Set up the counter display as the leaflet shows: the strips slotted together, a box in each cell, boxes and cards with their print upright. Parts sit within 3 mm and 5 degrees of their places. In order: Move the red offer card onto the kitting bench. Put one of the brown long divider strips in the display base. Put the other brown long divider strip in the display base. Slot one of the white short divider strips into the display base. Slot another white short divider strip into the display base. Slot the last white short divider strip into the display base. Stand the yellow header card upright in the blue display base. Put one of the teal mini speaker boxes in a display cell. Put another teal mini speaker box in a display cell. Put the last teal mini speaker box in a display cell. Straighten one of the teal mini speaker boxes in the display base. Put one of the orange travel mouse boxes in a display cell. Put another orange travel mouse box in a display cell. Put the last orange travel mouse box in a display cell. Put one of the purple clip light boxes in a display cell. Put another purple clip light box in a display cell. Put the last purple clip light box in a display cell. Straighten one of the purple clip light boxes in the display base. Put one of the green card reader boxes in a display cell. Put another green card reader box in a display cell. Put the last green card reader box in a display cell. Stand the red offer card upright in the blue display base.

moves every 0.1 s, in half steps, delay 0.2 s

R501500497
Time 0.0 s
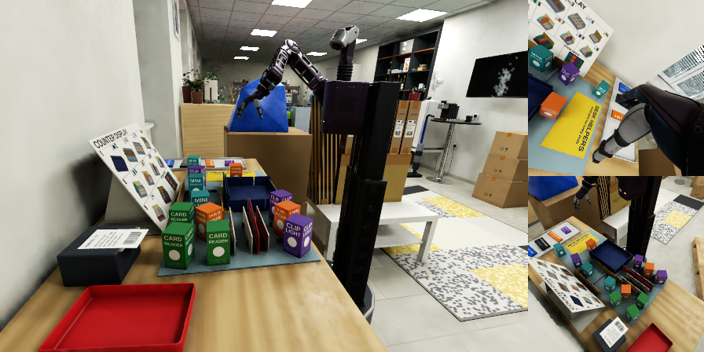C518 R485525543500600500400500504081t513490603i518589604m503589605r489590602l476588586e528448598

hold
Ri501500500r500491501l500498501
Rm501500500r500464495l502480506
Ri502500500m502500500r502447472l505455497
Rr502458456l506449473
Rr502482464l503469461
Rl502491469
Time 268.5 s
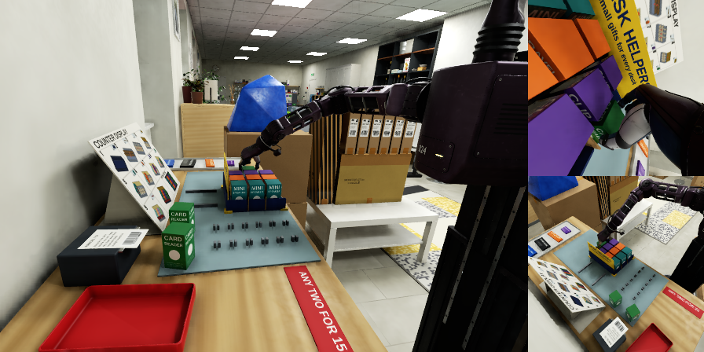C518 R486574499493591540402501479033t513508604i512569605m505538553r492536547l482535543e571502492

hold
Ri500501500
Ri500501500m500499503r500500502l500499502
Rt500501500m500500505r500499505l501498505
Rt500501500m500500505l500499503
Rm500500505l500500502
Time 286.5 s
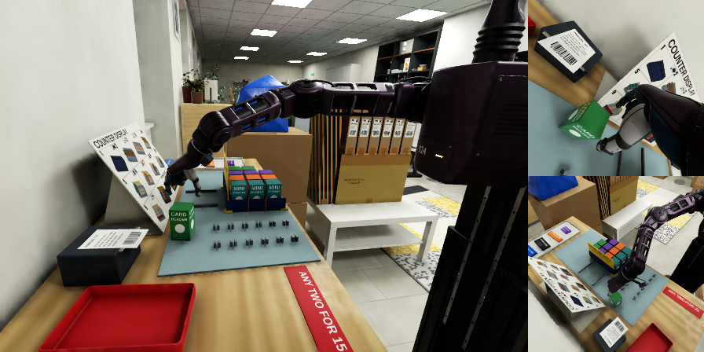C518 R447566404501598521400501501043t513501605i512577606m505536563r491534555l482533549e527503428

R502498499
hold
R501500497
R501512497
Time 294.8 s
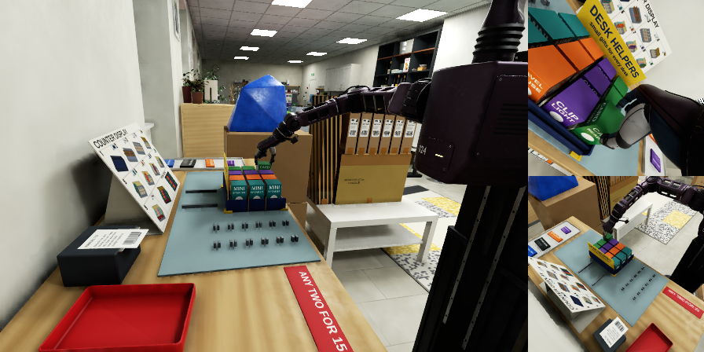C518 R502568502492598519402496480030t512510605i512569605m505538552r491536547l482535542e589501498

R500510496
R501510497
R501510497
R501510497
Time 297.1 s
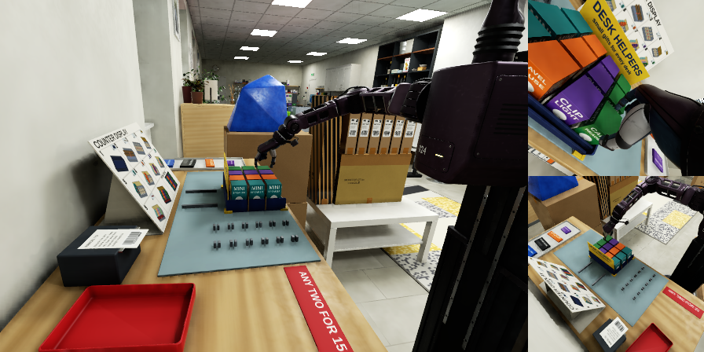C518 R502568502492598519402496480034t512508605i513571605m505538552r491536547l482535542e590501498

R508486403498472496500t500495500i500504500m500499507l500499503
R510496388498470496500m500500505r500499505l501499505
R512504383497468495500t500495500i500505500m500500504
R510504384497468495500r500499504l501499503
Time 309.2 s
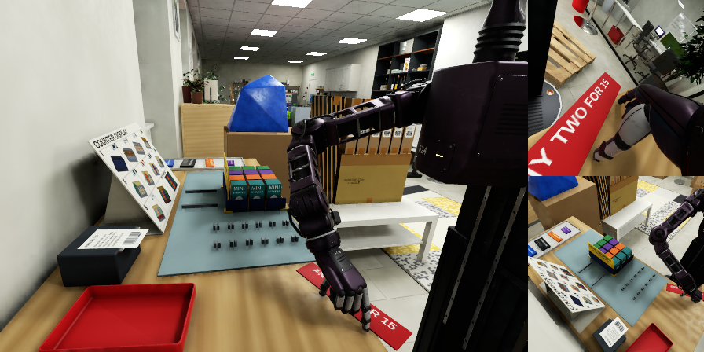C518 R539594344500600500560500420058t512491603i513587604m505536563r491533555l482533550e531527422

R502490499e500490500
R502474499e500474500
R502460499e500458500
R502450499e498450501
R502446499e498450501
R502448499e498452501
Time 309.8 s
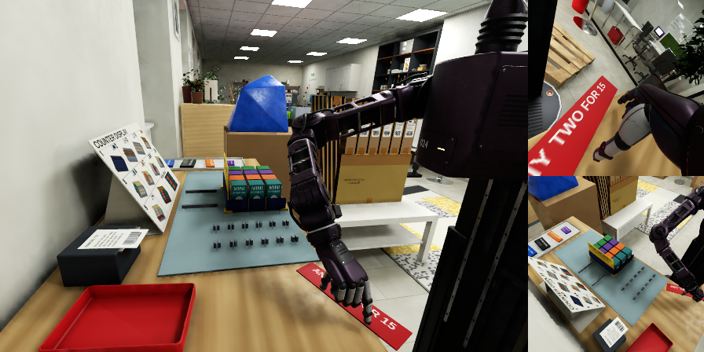C518 R539586344500600500559500420058t512491603i513587604m505536563r491533555l482533550e531519422

R500454500e500456500
R500460500e502460499
R501468497e503464496
hold
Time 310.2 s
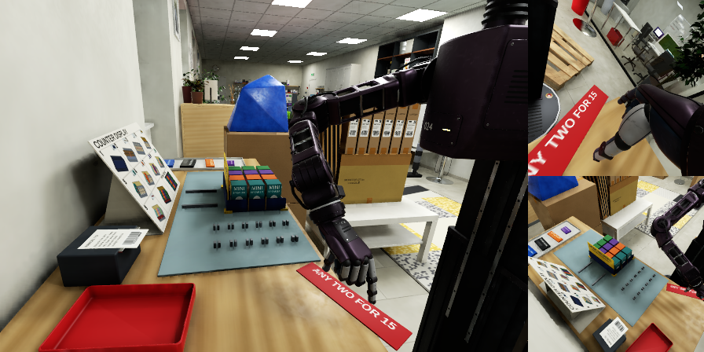C518 R539576344500600500559500420058t512491603i513587604m505536563r491533555l482533550e531509423

R502496499
hold
hold
hold
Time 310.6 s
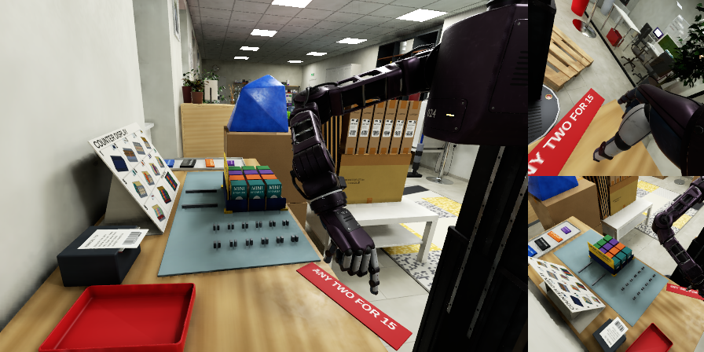C518 R539574344500600500559500420058t512491603i513587604m505536563r491533555l482533550e531507422

hold
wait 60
R505500502501496506500t500502501i500498501
R511502504500490513500t500503501i500497501
R514504506500482522500
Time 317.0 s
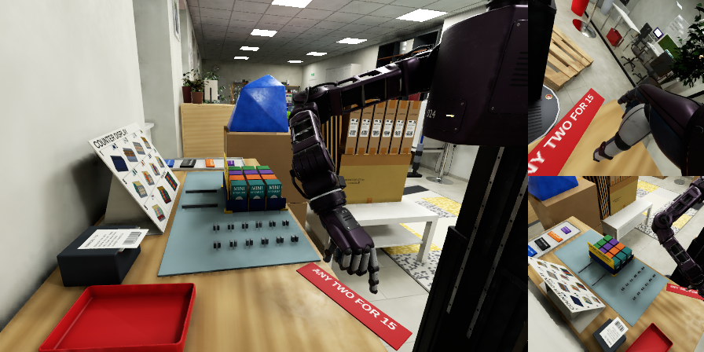C518 R539574344500600500560500420058t512491603i513587604m505536563r491533555l482533550e531507423

R516504510502478526500t500503501i500497501
R517504512501478529500t500507501i500494501m500500499
R517504512502478530500t500504500i500496500m500501500
R520506513502476530500t500503501i500497501
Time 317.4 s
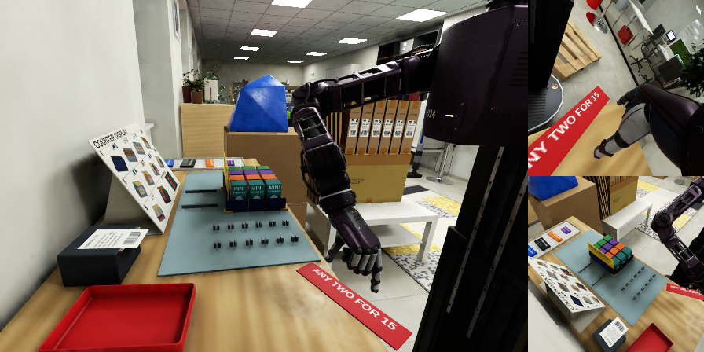C518 R541575346484599499569511428053t512495605i513584605m505536563r491533555l482533550e529502422

R520506513502474530500t500501499i500499499e500498500
R519506511502476530500t500502500i500498500e504512503
R518506514502476530500t500507500i500493500m500500498r500501498l500500499e503510501
R518506514502476530500t500502499i500498499m500499500r500501500l501500500e505520506
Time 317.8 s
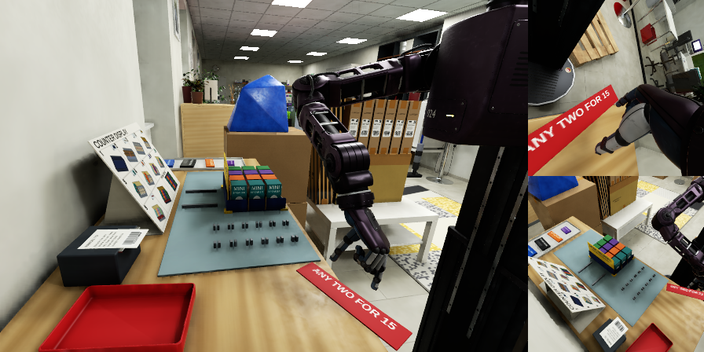C518 R544576349462593495576527441046t512499605i513578606m505537563r491533555l482533550e529501422

R518506514500476531500t500502499i500498499r500500501e508526507
R518508514500476531500t500502499i500499499m500500501l500500501e510528506
R518508514502476530500t500503500i500496500e514538511
R518508514502476530500t500509500i500490500m500500498r500500498l500500499e520550517
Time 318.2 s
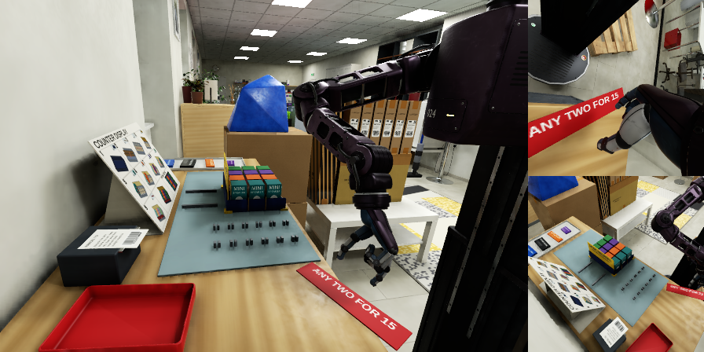C518 R547577352444582486577545455040t513503604i513575605m505536562r491534555l482533550e530506423

R516508514502476530500t500503500i500496500m500500499r501500500l501500500e518544514
R516508514502476530500t500507500i500493500m500500499r500500499l501500499
R515508513502476530500t500501500i500498500m500500501r500500501l500500501
R517508512500476531500t501506500i501492500m500500499r500500499l500500499e517530507
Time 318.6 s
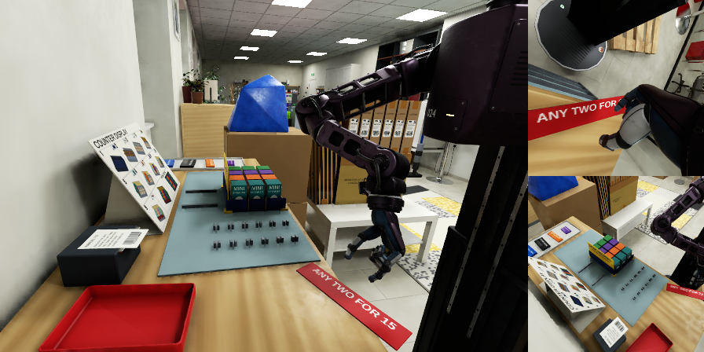C518 R550578354431568476572562468030t512509604i513568605m505537561r492534555l482533550e534514426

R516508514502476530500t500501500i500498500m500500501r500500501l500500501e521538516
R517508516502476530500t500507499i500493499m500500499r500500499l500500499e527544523
R514508515502476530500t500502500i500498500m500500501r500500501l500500501e532546529
R514510515502476530500t500506499i500494499m500500499r500500499l500500499e536548533
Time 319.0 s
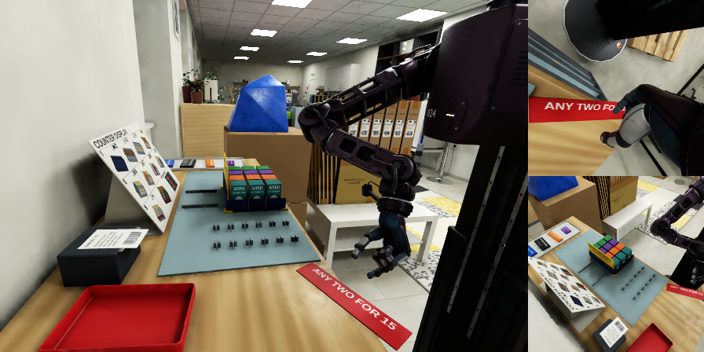C518 R553579357422549461559579482022t513514604i513561605m505536561r492534555l482533550e538521428

R513510514501476533500t500501500i500499500m500500501r500500501l500500501e541546538
R513510514501476533500t500506499i500495499m500500499r500500499l500500499e544544539
R512514512502476530500t500500501i500500501m500500501r500500501l500500501e545540542
R510522511502476530500t500505500i500496500m500501500r500500499l500500499e545536542
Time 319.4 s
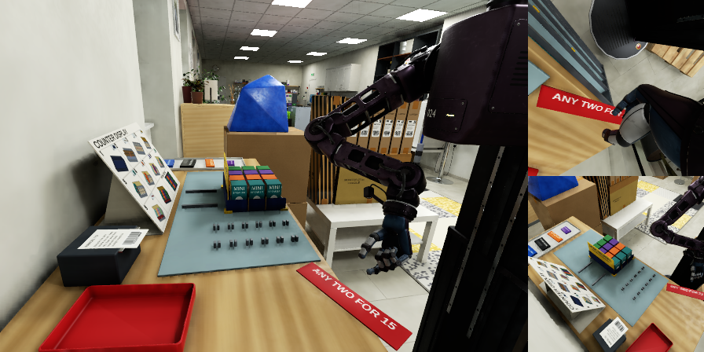C518 R556581360421531447542591492015t513519604i513557604m505536561r492534555l482533550e546530436

R504526507500476531500t500500501i500501500m500500501r500500501l500500501e547532541
R500534504500476531500t500506499i500494499m500500499r500500499l501500499e548530539
R498542501502476530500t500501500i500499500m500500501r500500501l501500501e550528533
R495548498501476529500t500506499i500495499m500500499r500500499l500500499e545524524
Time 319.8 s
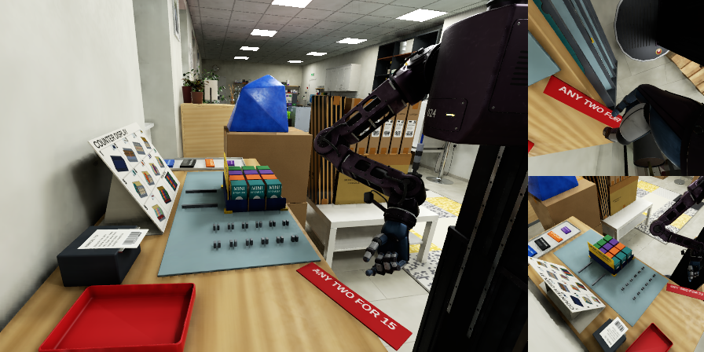C518 R557585361425516435524597497012t513521604i513555605m505537562r492533555l482533550e556538444

R492550497502478526500t500498501i500504501m500500501r500500501l500500501e537520515
R494542496501484520500e523514506
R495530498500490513500
R497516499501494506500
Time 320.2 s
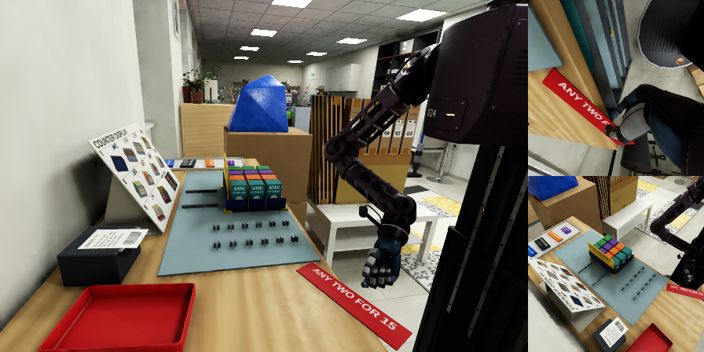C518 R556595361436502423502600500010t513523604i513555605m505536562r492533555l482533550e564542448

R499504498i499501500
hold
hold
hold
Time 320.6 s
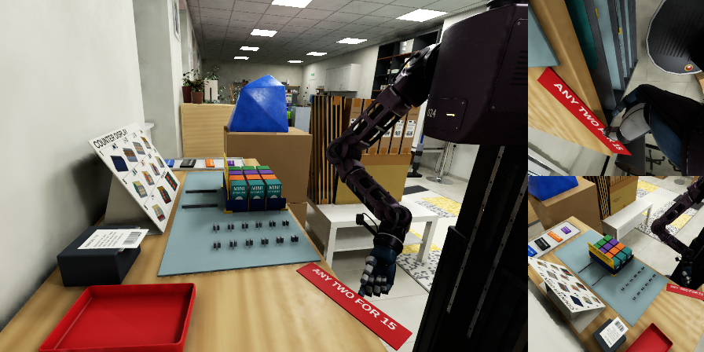C518 R556597361438500422500600500012t513522605i513557605m505537562r492533556l482533550e564542447

hold
R498500496
hold
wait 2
R493500490t500501500i500499500
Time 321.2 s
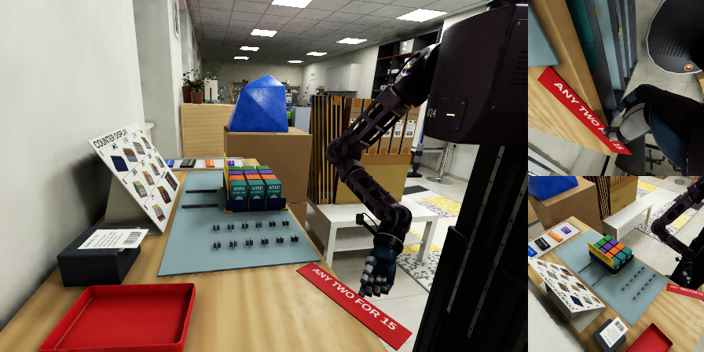C518 R555597361438500422500600500012t513522605i512557605m505537562r492533556l482533550e564542447

R488500484t500502500
R486500480i500498500
R486502480t500502500
R487502482t500501500
R489500483
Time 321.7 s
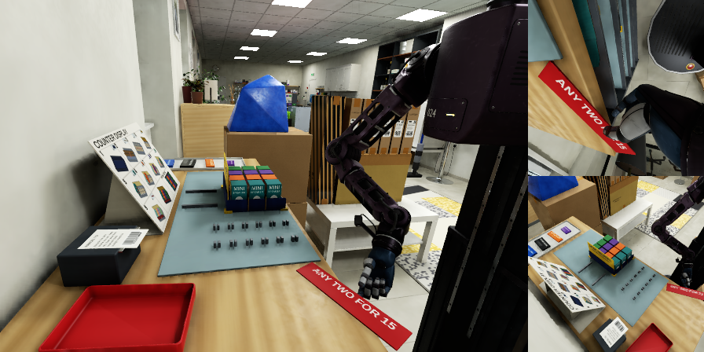C518 R553597358438500422500600500010t513523605i513556605m505536562r492533556l482533550e562543444

R492500488
R497500495
hold
Rt500506500i501495500
